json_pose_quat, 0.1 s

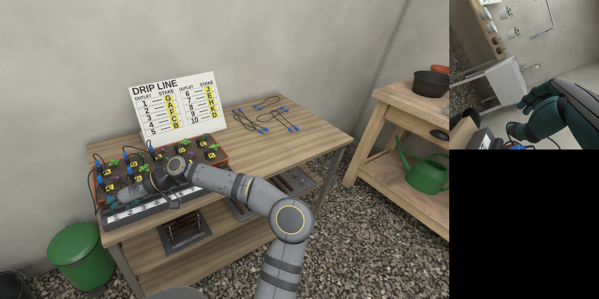R 490 204 981, 32 45 -83, -13 89 43, 26, tips 13 20 105, 18 59 105, 4 59 105. Base. Camera -22 106 1544, 71 -32 -63, -40 -91 0
{"arm": {"position": [0.490, 0.204, 0.981], "rotation": [0.175, -0.027, 0.957, 0.229], "gripper": 0.026, "thumb": [0.013, 0.020, 0.105], "index": [0.018, 0.059, 0.105], "middle": [0.004, 0.059, 0.105]}, "base": [0.000, 0.000, 0.000]}

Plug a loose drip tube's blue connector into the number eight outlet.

{"arm": {"position": [0.495, 0.178, 0.980], "rotation": [0.035, -0.064, 0.983, 0.171], "middle": [0.004, 0.058, 0.105]}}
